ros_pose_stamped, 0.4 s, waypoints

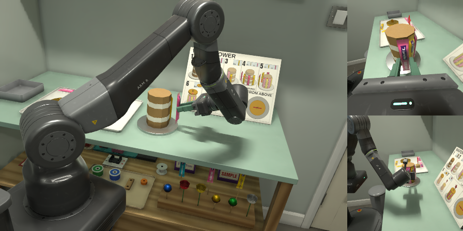R 594 -102 105, 2 90 -44, 100 -1 4, 23. Base. Camera -304 -429 561, 82 33 -46, 41 -91 9
pose: {position: {x: 0.5944, y: -0.1016, z: 0.1046}, orientation: {x: -0.595, y: -0.605, z: -0.386, w: 0.363}}
gripper: {position: 0.0234}
base: {forward: 0.0000, left: 0.0000, turn_left: 0.000}

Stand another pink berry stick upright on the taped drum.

pose: {position: {x: 0.5915, y: -0.0875, z: 0.0938}, orientation: {x: -0.583, y: -0.608, z: -0.372, w: 0.389}}
gripper: {position: 0.0183}
